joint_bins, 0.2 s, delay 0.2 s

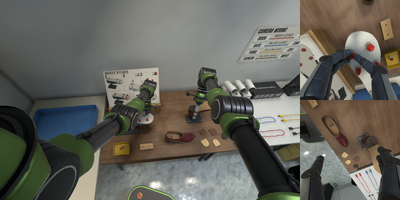R joints -9 62 12 6 -114 10, 672 -117 1090, 0 0 -100, 100 0 0, 126, tips 0 -75 146, 12 74 147, -12 74 147. L joints -3 41 32 -3 -109 -6, 625 197 968, 8 -2 -100, -99 15 -8, 6, tips 0 17 146, 12 -5 146, -12 -6 146. Torso joints 844. Base. Camera 106 19 1841, 58 17 -80, 28 -96 0

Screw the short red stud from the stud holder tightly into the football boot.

128 128 128 128 128 128 255 128 128 128 128 128 128 128 128 128 123 111 158 98 153 52 0 128 128 128 128 128 128 128 128 128 128 128 128 128
